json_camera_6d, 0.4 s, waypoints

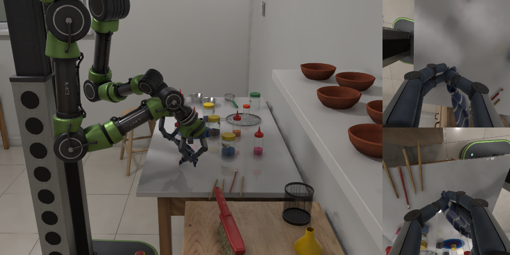R 7 103 1407, 1 87 50, -100 -1 3, 0, tips 0 -4 142, 12 7 144, -12 7 145. L -80 33 1588, 1 93 37, 100 -4 8, 0, tips 0 4 141, 12 -7 145, -12 -6 145. Base. Camera 728, -1 -93 -37
{"right": {"position": [0.007, 0.103, 1.407], "rotation": [-0.032, 0.501, -0.865, -0.999, -0.011, 0.030], "gripper": 0.000, "thumb": [0.000, -0.004, 0.142], "index": [0.012, 0.007, 0.144], "middle": [-0.012, 0.007, 0.145]}, "left": {"position": [-0.080, 0.033, 1.588], "rotation": [-0.085, -0.371, 0.925, 0.996, -0.038, 0.076], "gripper": 0.000, "thumb": [0.000, 0.004, 0.141], "index": [0.012, -0.007, 0.145], "middle": [-0.012, -0.006, 0.145]}, "base": [0.000, 0.000, 0.000]}

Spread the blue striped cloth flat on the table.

{"right": {"position": [0.031, 0.113, 1.431], "rotation": [-0.031, 0.496, -0.868, -0.999, -0.005, 0.032], "gripper": 0.000, "thumb": [0.000, 0.010, 0.134], "index": [0.012, -0.006, 0.138], "middle": [-0.012, -0.006, 0.139]}, "left": {"position": [-0.045, 0.040, 1.613], "rotation": [-0.112, -0.367, 0.924, 0.994, -0.048, 0.101], "gripper": 0.000, "thumb": [0.000, -0.009, 0.135], "index": [0.012, 0.006, 0.139], "middle": [-0.012, 0.006, 0.138]}, "base": [0.000, 0.000, 0.000]}
